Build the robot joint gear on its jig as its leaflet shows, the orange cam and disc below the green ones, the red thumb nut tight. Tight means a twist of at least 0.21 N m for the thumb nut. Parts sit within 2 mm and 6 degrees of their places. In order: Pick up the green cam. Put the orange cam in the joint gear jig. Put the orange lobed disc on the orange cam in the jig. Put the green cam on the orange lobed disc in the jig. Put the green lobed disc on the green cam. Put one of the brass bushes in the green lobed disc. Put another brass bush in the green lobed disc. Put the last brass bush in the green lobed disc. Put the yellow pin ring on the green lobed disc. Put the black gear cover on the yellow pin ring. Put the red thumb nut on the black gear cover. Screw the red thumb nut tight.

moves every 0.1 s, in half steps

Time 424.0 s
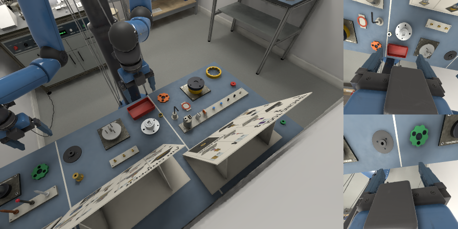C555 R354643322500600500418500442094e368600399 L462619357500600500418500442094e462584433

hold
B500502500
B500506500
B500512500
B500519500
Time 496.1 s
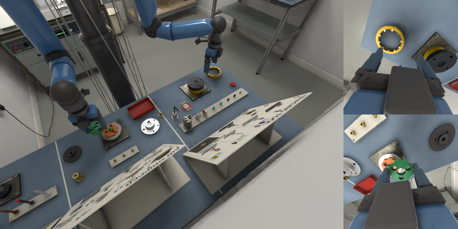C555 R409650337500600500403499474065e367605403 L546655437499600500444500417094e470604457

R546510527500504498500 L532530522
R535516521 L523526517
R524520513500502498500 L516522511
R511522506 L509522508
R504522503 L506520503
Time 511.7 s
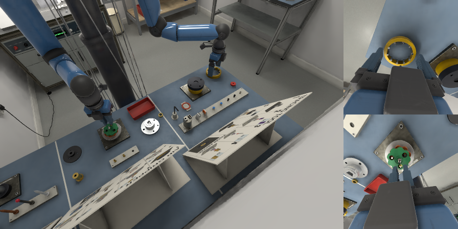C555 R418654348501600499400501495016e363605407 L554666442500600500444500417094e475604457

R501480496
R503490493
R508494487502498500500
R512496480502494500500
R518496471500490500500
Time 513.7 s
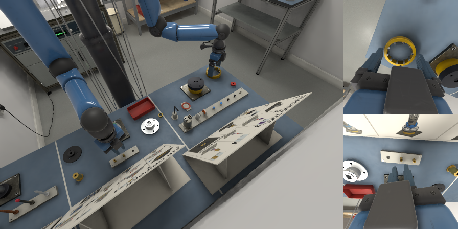C555 R435659316500600501437500422019e386601379 L554666442500600500444500417094e475604457

R507516487500476500500
R506514489500478500500
R505516495500482500500
R505518497498484500500
R503516496498488500500
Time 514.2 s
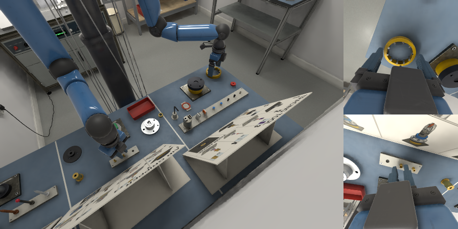C555 R437664314499600500452500412019e388600376 L554666442500600500444500417094e475604457

R503512496500494500500
R500508498
R500504500
R500502500
hold
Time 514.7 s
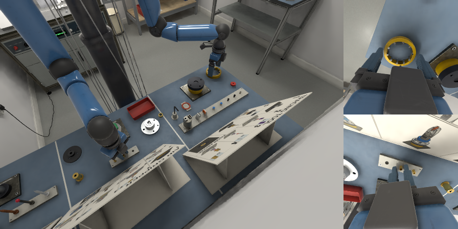C555 R437666313499600500454500411019e388600376 L554666442500600500444500417094e475604457

hold
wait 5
R500502500
R500504500500498500497
R500506500
R498510502
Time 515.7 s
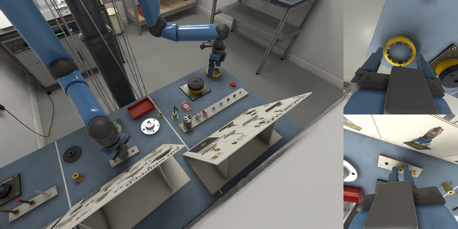C555 R437667313499600500455500411019e388600376 L554666442500600500444500417094e475604457

R498508502
R498506500
hold
hold
R500498500500500500484
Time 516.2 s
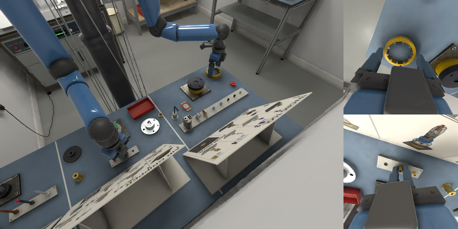C555 R437668313499600501455500411010e388600375 L554666442500600500444500417094e475604457

hold
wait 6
R500498502
R500494502
R500486502
R498480500
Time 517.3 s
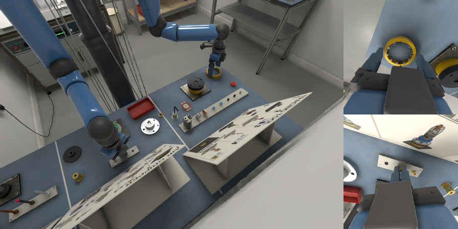C555 R437667313499600500455500411008e388600376 L554666442500600500444500417094e475604457

R498476500
R498472500
R497468504
R497466507
R493466515
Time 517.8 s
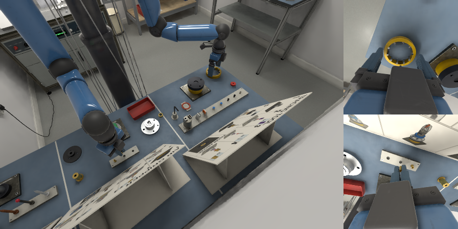C555 R436658314500600500455500411008e387600377 L554666442500600500444500417094e475604457

R488468522
R484468530
R483470537
R480476541500502500500
R480482543
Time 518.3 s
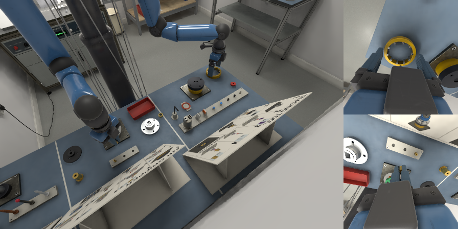C555 R432650323500600500454500411008e382603384 L554666442500600500444500417094e475604457

R477490545
R477496545
R478498543
R478500543
R479502539
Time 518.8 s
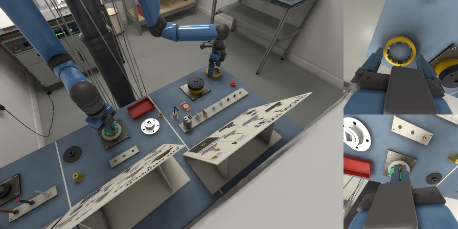C555 R426649335500600500454500411008e374605394 L554666442500600500444500417094e475604457

R482502531
R488506520
R492510511
R495516507
R497520504
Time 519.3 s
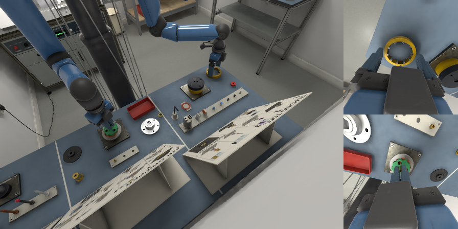C555 R422651340500600500454500411008e370605399 L554666442500600500444500417094e475604457

R500516502
R500510502
hold
hold
R500500500
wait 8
R500500498
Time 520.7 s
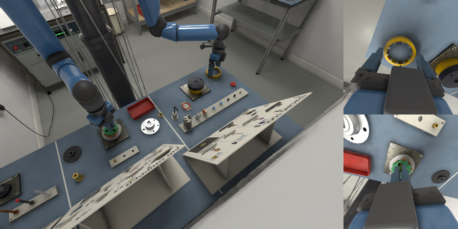C555 R422654341500600500454500411008e369605399 L554666442500600500444500417094e475604457

hold
R500504500
R500506500
R500508500
R500508500
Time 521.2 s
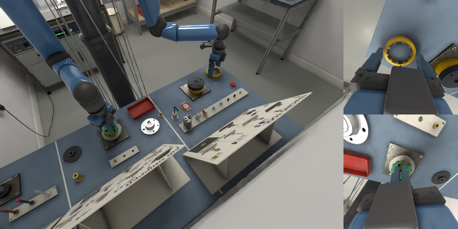C555 R423655340500600500454500411008e370605399 L554666442500600500444500417094e475604457

R500506500
R500506500
R500506500
R500504500
R500504500
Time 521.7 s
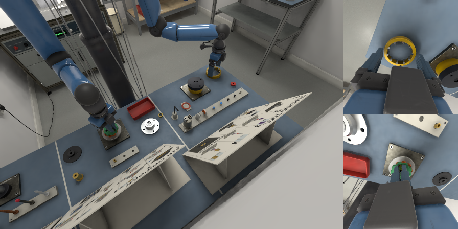C555 R423657340500600500454500411008e369605399 L554666442500600500444500417094e475604457

R500506500
R500506500
R500506500
R500506500
R500506500
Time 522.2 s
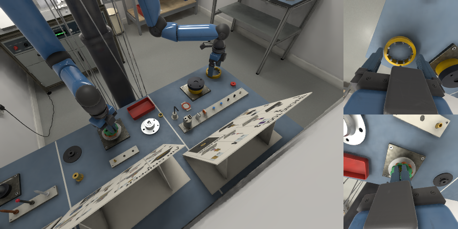C555 R423659340500600500454500411008e369605400 L554666442500600500444500417094e475604457

R500506500
hold
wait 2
R500500500500500500515
R500500500500500500508
hold
